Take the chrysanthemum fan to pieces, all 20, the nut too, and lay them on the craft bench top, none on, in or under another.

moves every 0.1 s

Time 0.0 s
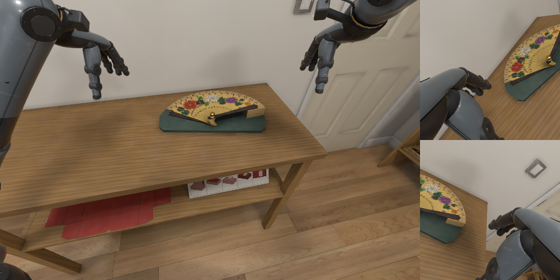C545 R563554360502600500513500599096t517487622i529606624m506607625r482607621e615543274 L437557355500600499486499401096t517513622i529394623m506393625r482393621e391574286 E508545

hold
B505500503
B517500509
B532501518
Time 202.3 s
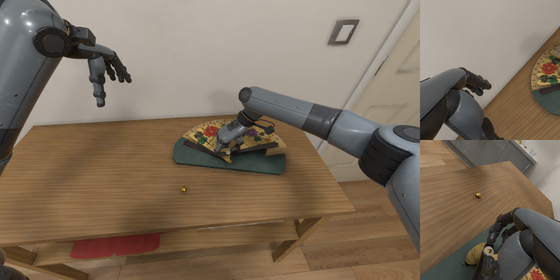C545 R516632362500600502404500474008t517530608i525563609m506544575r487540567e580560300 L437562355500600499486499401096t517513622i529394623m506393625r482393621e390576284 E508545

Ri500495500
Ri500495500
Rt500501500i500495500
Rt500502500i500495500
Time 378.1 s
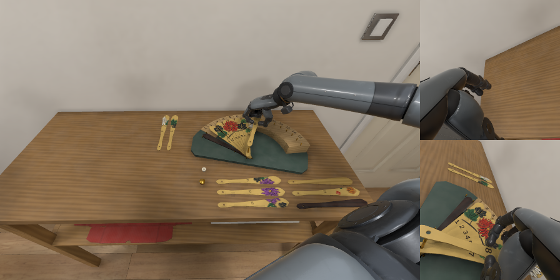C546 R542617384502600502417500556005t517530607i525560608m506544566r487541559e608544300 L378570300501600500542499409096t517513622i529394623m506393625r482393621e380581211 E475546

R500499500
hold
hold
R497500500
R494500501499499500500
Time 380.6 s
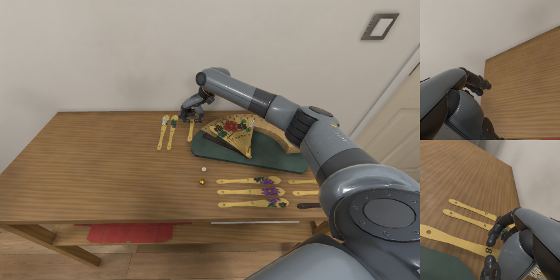C546 R478628397501600491403504526005t517530607i525560608m506544566r487541559e559573330 L378570300501600499542499409096t517513622i529394623m506393625r482393621e380581211 E475546

R475517505500498501500
R478516505500498501500
R481515504
R485514504500499500500
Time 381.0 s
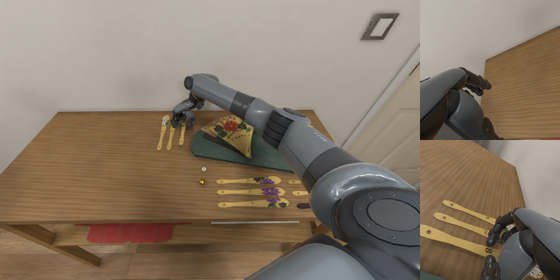C546 R469635399501599490403503523005t517530607i525560608m506544566r487541559e545575331 L378570300501600499542499409096t517513622i529394623m506393625r482393621e380581211 E475546

R489513503
R492511502
R496510501
R499508500
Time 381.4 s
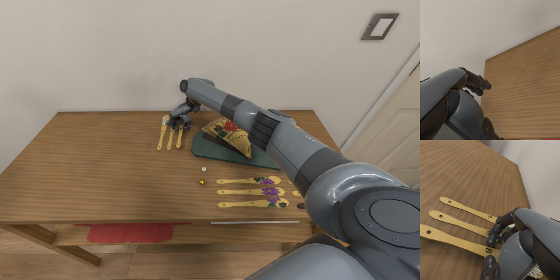C546 R466640400501599490403503523005t517530607i525560608m506544566r487541559e536575330 L378570300501600499542499409096t517513622i529394623m506393625r482393621e380581211 E475546

R501506500
R501504500
R500503500
hold
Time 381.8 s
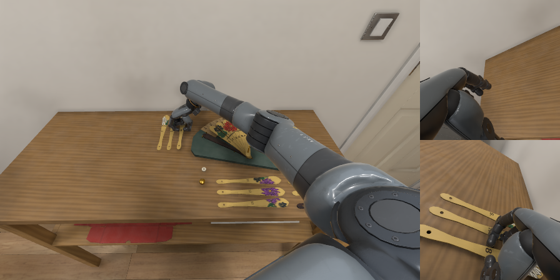C546 R466642400501599490403503523005t517530607i525560608m506544566r487541559e535576329 L378570300501600499542499409096t517513622i529394623m506393625r482393621e380581211 E475546

R499501500500499500500
R499500500
hold
hold
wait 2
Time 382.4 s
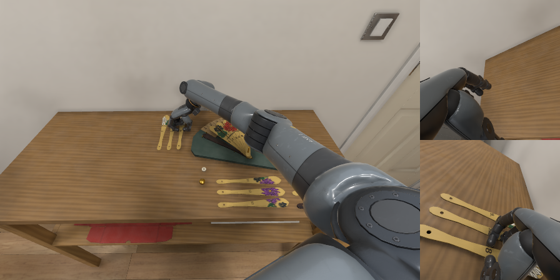C546 R466642400501599490402503522005t517530607i525559608m506544566r487541559e534575329 L378570300501600500542499409096t517513622i529394623m506393625r482393621e380581211 E475546

R501500500
hold
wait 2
Rt501502500i500498500
Rt500501500i500499500
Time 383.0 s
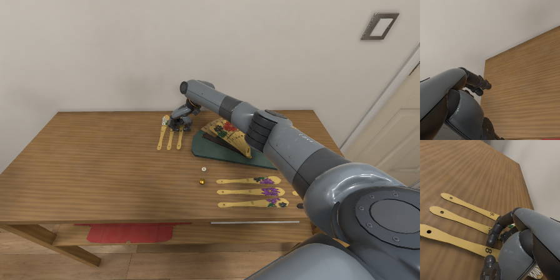C546 R466642400501599490403503522005t517530607i525559609m506544566r487541559e534576329 L378570300501600500542499409096t517513622i529394623m506393625r482393621e380581211 E475546

R501500500t500499500i500501500
Rt500498500i500502500
Rt500497500i500503500
Rt500497500i500504500
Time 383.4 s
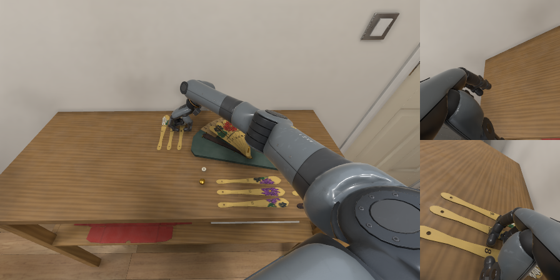C546 R466642400501599490402503522008t517528607i525562609m506544566r487541559e534576329 L378570300501600499542499409096t517513622i529394623m506393625r482393621e380581211 E475546

Rt500499500i500504500m500500504r500499503
Rm500500506r500499505
Rm500500506r500499505
Rm500500504r500500504
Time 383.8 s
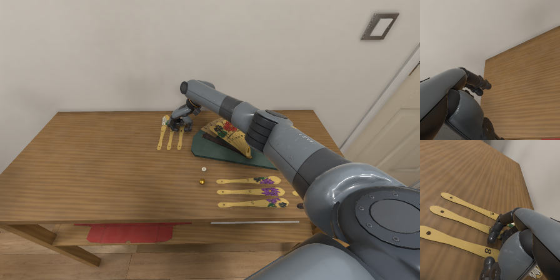C546 R466642400501599490403503522010t517528607i526565609m506544573r487540564e534576329 L378570300501600500542499409096t517513622i529394623m506393625r482393621e380581211 E475546

Rm500500503
hold
Rr500500501
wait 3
R499499500
hold
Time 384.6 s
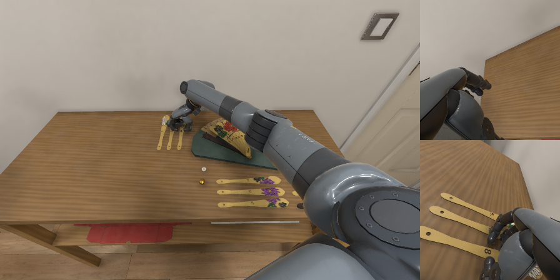C546 R466642400501599490402503522010t517528607i526565609m506544575r487540567e534575329 L378570300501600499542499409096t517513622i529394623m506393625r482393621e380581211 E475546

R499500499
hold
hold
R501498501
R501495501
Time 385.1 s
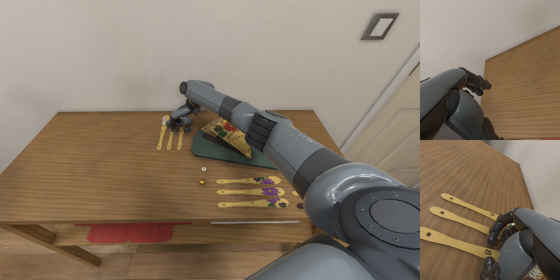C546 R466642400501599490403503522010t517528607i526565609m506544575r487540567e534575329 L378570300501600500542499409096t517513622i529394623m506393625r482393621e380581211 E475546

R501491500
R502488499
R507485498500501500500
R515482497501502501500
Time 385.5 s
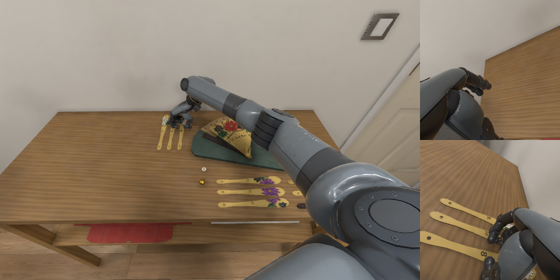C546 R467637399501600490403503523010t517528607i526565609m506544575r487540567e540575330 L378570300501600499542499409096t517513622i529394623m506393625r482393621e380581211 E475546

R525481494501502501500
R532479493501503501500e549497498
R537478491501503501500
R539479490501503502500
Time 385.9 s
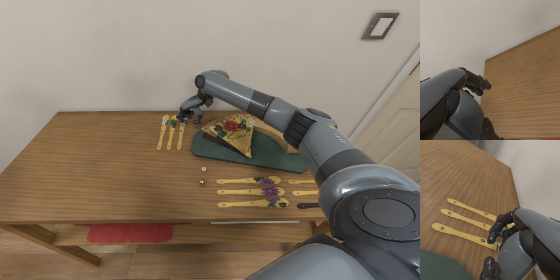C546 R480628397499600493404501527010t517528607i526565609m506544575r487540567e561574329 L378569300501600499542499409096t517513622i529394623m506393625r482393621e380581211 E475546

R540481491502503502500
R540484491502504501500
R541489491501504501500
R543494492501503502500
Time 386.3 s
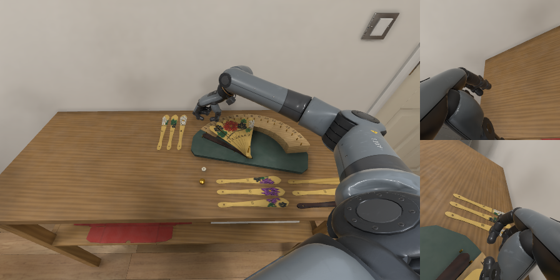C546 R498621393497600497405498532010t517528607i526565609m506544575r487540567e581571323 L378569300501600500542499409096t517513622i529394623m506393625r482393621e380581211 E475546

R544498492501503502500e536487480
R545501491502504501500
R544502490502504501500
R542502491501504501500
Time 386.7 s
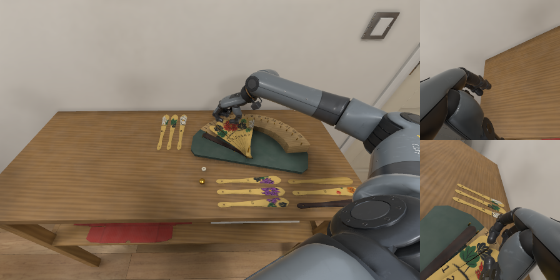C546 R517620389494600500407495537010t517528607i526565609m506544575r487540567e596565313 L378569300501600499542499409096t517513622i529394623m506393625r482393621e380580211 E475546

R542502492501504501500
R541502492502503501500
R534504493502503501500
R527507495501502501500
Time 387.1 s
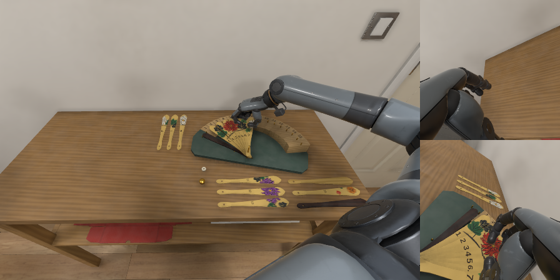C546 R534621386493600504410492542010t517528607i526565609m506544575r487540567e605558304 L378569300501600500542499409096t517513622i529394623m506393625r482393621e380580211 E475546

R516510496500501501500
R508513498
R503514499
R501514500
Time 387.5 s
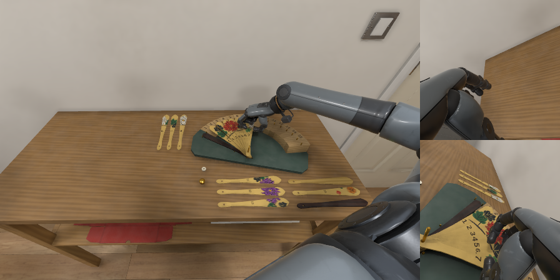C546 R539627385492600504410491543010t517528607i526565609m506544575r487540567e607558302 L378569300501600499542499409096t517513622i529394623m506393625r482393621e380580211 E475546

R501513500
R501512500
R500510499
R500507499
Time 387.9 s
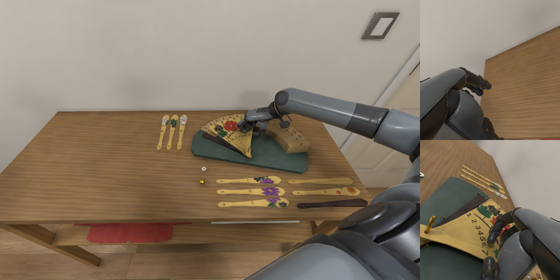C546 R539632385492600504410491543010t517528607i526565609m506544575r487540567e606561302 L378569300501600500542499409096t517513622i529394623m506393625r482393621e380580211 E475546

R500505500
R500504500
R500503500
hold
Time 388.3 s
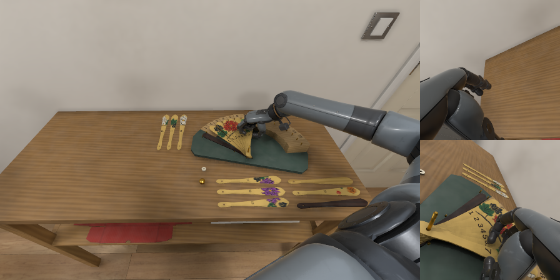C546 R539634385492600504410491543010t517528607i526565609m506544575r487540567e606562302 L378569300501600499542499409096t517513622i529394623m506393625r482393621e380580211 E475546

hold
Rt500502500i500497500
Rt500504500i499495500
hold
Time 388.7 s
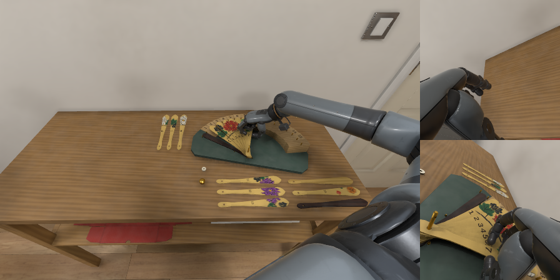C546 R539634385492600504410491543006t517530607i525562609m506544575r487540567e606562302 L378569300501600500542499409096t517513622i529394623m506393625r482393621e380580211 E475546

Rt500503500i499495500
Rt500498500i500499500
Rt501500499i500498498m500500499r500500499
Rt501502499i500497498m500500497r500500497
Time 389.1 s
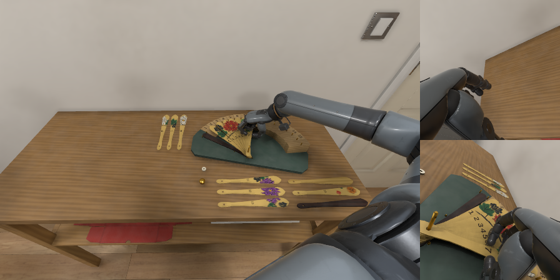C546 R539634385492600504410491543006t517529607i525560608m506544574r487540566e606562302 L378569300501600500542499409096t517513622i529394623m506393625r482393621e380580211 E475546

R500501500t501503499
Rm500500497r500500497
Ri500497499m500500497r500500497
Rm500500497r500500497
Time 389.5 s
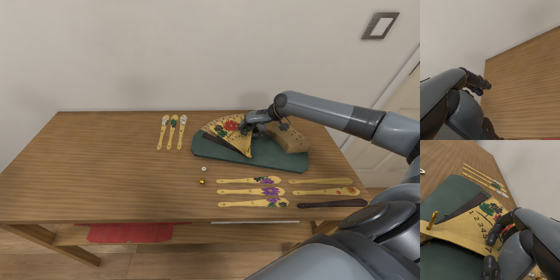C546 R539634385492600504410491543006t517530607i525560609m506544570r487540562e606563302 L378569300501600500542499409096t517513622i529394623m506393625r482393621e380580211 E475546

Rm500500497r500500497
R500500500500500499500
R500499500500500498500m500500497r500501498
R500498500499500496500
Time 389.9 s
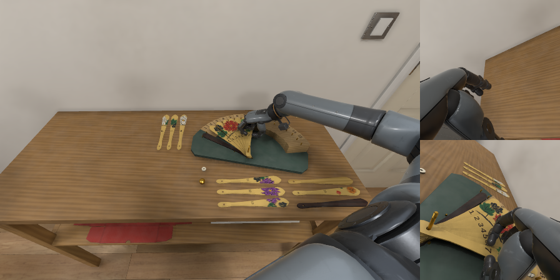C546 R539634385494600503410493543006t517530607i525560609m506544567r487541559e606562302 L378569300501600500542499409096t517513622i529394623m506393625r482393621e380580211 E475546

R499496500499500494500
R499495500499500494500
R499495500i500497499m500500501
R500495500500501498500r500500501
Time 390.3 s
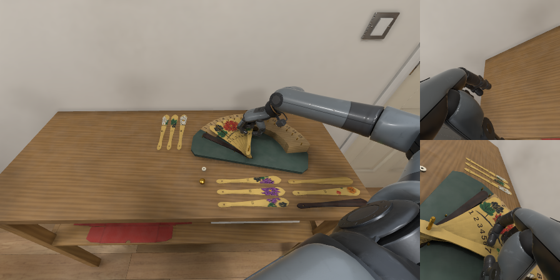C546 R539632385501600502410500543006t517530607i525560609m506544566r487541559e605560304 L378569300501600499542499409096t517513622i529394623m506393625r482393621e380580211 E475546

R501494500
R501494500500500500500
R500495500
R500496500
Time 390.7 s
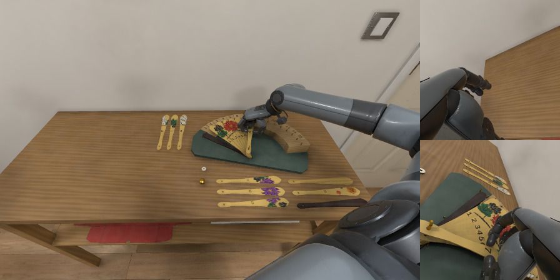C546 R539630385501600502410500544006t517530607i525560609m506544567r487541560e606559304 L378569300501600500542499409096t517513622i529394623m506393625r482393621e380580211 E475546

R500496500
R499497500
R500499500
R499500500
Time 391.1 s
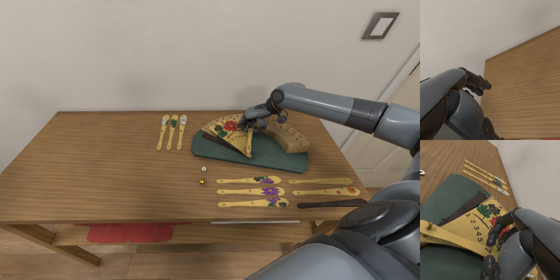C546 R539629385501600502410500544006t517530607i525560609m506544567r487541560e606558304 L378569300501600500542499409096t517513622i529394623m506393625r482393621e380580211 E475546

hold
hold
R500498500e500495501
R500497500 Le500499499
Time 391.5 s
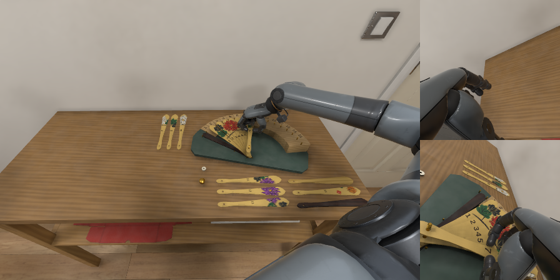C546 R539628385501600502410500544006t517530607i525560609m506544567r487541560e606557304 L378569300501600500542499409096t517513622i529394623m506393625r482393621e380580211 E475546

R500495499
R500494499
R501495499
R500494500
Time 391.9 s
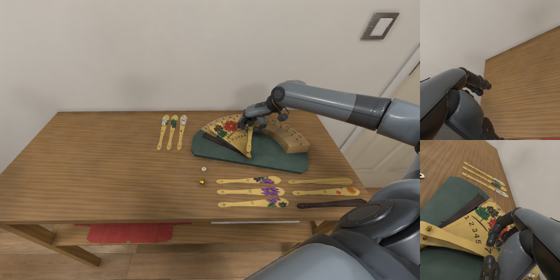C546 R539626385501600502410500544006t517530607i525560609m506544567r487541560e606556304 L378570300501600499542499409096t517513622i529394623m506393625r482393621e380580211 E475546

R500494500
R500494500
R501494500
R501494500
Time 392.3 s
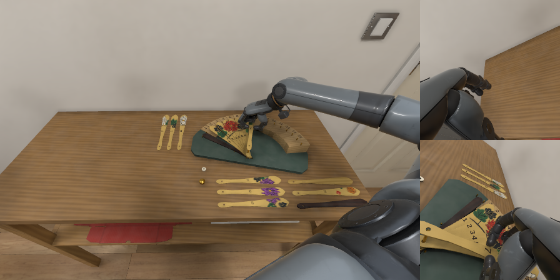C546 R539624385501600502410500544006t517530607i525560609m506544567r487541560e606554303 L378569300501600499542499409096t517513622i529394623m506393625r482393621e380580211 E475546

R500494500t499503499
R500494500
R500492500
R500491500
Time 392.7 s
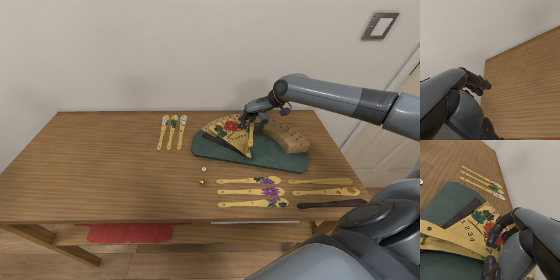C546 R539621385501600502410500544006t516530607i525560609m506544567r487541560e606553303 L378570300501600499542499409096t517513622i529394623m506393625r482393621e380580211 E475546

R500492500
R500494500
hold
R500499500
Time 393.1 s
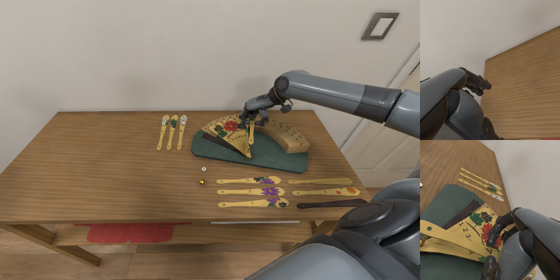C546 R539619385501600502410500544006t516530607i525560609m506544567r487541560e606552303 L378569300501600499542499409096t517513622i529394623m506393625r482393621e380580211 E475546

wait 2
R497500499
R493500497
R487500496500499500500
R482500495
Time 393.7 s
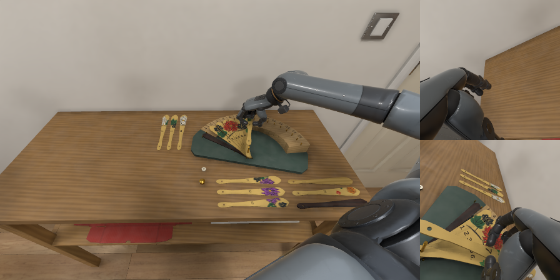C546 R536619384501600502410500543006t516530607i525560609m506544567r487541560e606552303 L378569300501600500542499409096t517513622i529394623m506393625r482393621e380580211 E475546

R476500493500499500500
R471499490500498500500
R467500488500498500500t501503500i500496498
R464500488500498500500
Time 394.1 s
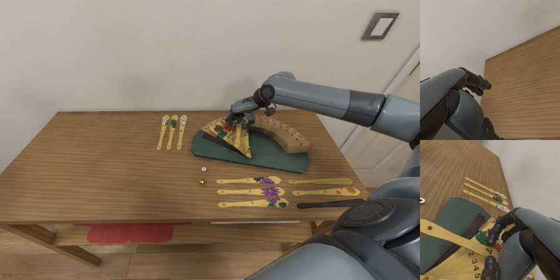C546 R524619380501600502409500541006t516530607i525560609m506544567r487541560e604556306 L378569300501600499542499409096t517513622i529394623m506393625r482393621e380580211 E475546

R461500487500498500500
R460499487500498501500
R462500487500498501500
R464501488500498500500
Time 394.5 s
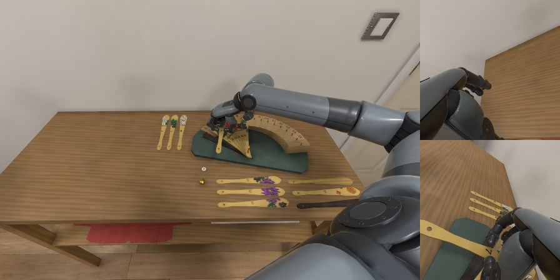C546 R507619374501600502408500538006t516530608i525559609m506544567r487541560e599562311 L378570300501600499542499409096t517513622i529394623m506393625r482393621e380580211 E475546

R464501488500498500500
R464501488499498500500
R463500488500498500500
R462500488500498500500
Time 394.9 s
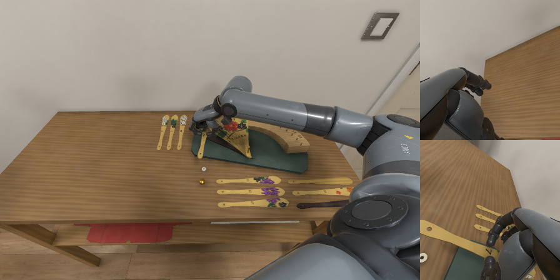C546 R491619369501600501406501535006t516530608i525559609m506544567r487541560e591569317 L378569300500600499542499409096t517513622i529394623m506393625r482393621e380580211 E475546

R462501487500498501500
R461501487500498501500
R463501488500498500500
R464502488500498500500
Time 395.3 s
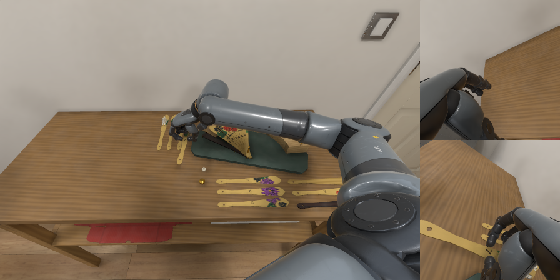C546 R474619363501600500405501533006t516530608i525559609m506544567r487541560e580575322 L378569300500600499542499409096t517513622i529394623m506393625r482393621e380580211 E475546

R465504488500498500500e475507509
R465504489
R466505489500498501500t502504498i500497499
R466508488
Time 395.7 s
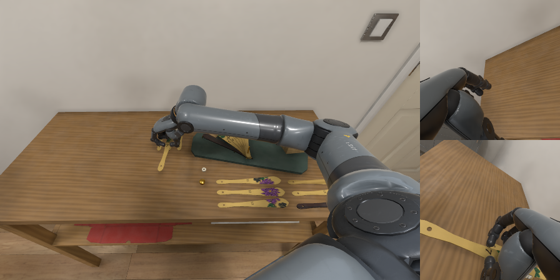C546 R459622358501600500405501530006t516530608i525559609m506544567r487541560e568579325 L378570300501600500542499409096t517513622i529394623m506393625r482393621e380581210 E475546

R466508489
R467508489500499500500t501504498m500500499r500500499
R467508489
R467508489501499500500
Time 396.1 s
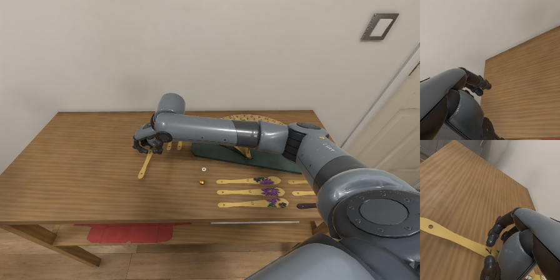C546 R444626353501600500404502529005t517530608i525560609m506544566r487541559e555583327 L378570300501600499542499409096t517513622i529394623m506393625r482393621e380581210 E475546

R467507489501498501500
R468507489
R468507489500499501500
R468507489500499500500
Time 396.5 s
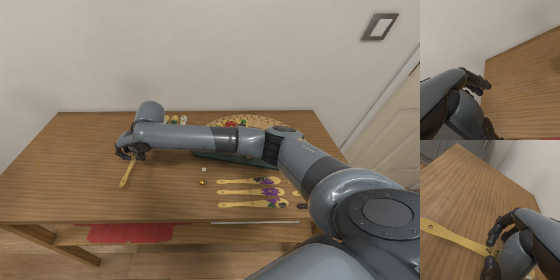C546 R430629348501600500404501526005t517530608i525560609m506544566r487541559e542585326 L378570300501600499542499409096t517513622i529394623m506393625r482393621e380581210 E475546

R467507489500499500500
R466508488
R466509489500499501500
R467508490501498501500
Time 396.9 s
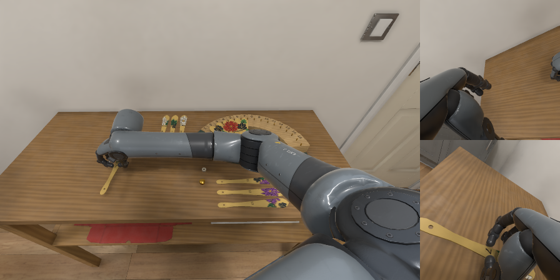C546 R415633343501600499403501525005t517530608i525560609m506544566r487541559e527586323 L378570300501600499542499409096t517513622i529394623m506393625r482393621e380581210 E475546

R469508490
R470507491e470494491
R475507492500499500500
R479508493
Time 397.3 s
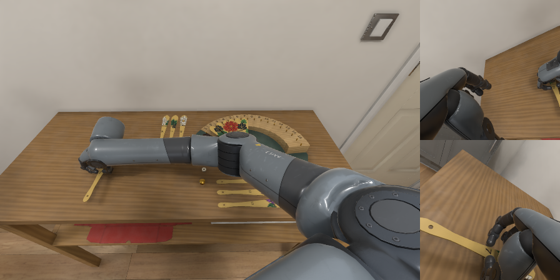C546 R403636339501600500403501523005t517530608i525560609m506544566r487541559e514583319 L378570300501600499542499409096t517513622i529394623m506393625r482393621e380581210 E475546

R484509495
R490509497
R495508498
R499507499
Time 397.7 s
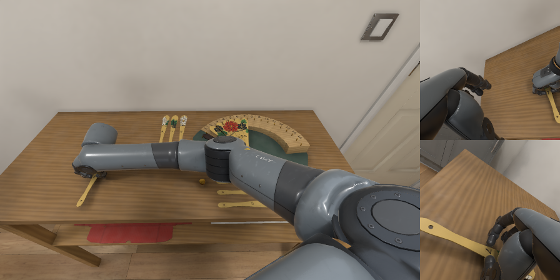C546 R397640337501600500403501523005t517530608i525560609m506544566r487541559e509583315 L378570300501600499542499409096t517513622i529394623m506393625r482393621e380581210 E475546

R500506500
R500504500
R500503500
hold
